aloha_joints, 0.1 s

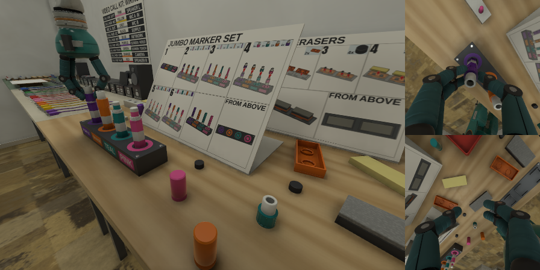R joints 129 51 -90 89 -66 87 23, 504 -74 241, 0 -1 -100, -76 -65 0, 39, tips 0 -29 145, 12 28 146, -12 28 146. L joints 110 123 -106 105 -79 75 -43, 326 579 121, 0 3 -100, 71 -70 -3, 16, tips 0 16 145, 12 -17 146, -12 -16 146. Torso joints 435. Base. Head 40 25. Camera 174 59 204, 70 58 -42, 64 -77 0
[1.915, 2.146, -1.851, 1.828, -1.385, 1.313, -0.758, 0.12, 0.000, 0.016, 0.145, 0.012, -0.017, 0.146, -0.012, -0.016, 0.146, 2.245, 0.885, -1.572, 1.559, -1.152, 1.514, 0.397, 0.31, 0.000, -0.029, 0.145, 0.012, 0.028, 0.146, -0.012, 0.028, 0.146, 0.435, 0.000, 0.000, 0.000, 0.697, 0.429]

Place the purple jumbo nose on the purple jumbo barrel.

[1.922, 2.158, -1.857, 1.834, -1.383, 1.307, -1.280, 0.01, 0.000, 0.003, 0.140, 0.012, -0.005, 0.142, -0.012, -0.007, 0.143, 2.246, 0.886, -1.571, 1.560, -1.152, 1.515, 0.398, 0.31, 0.000, -0.028, 0.145, 0.012, 0.027, 0.146, -0.012, 0.028, 0.146, 0.435, 0.000, 0.000, 0.000, 0.695, 0.429]
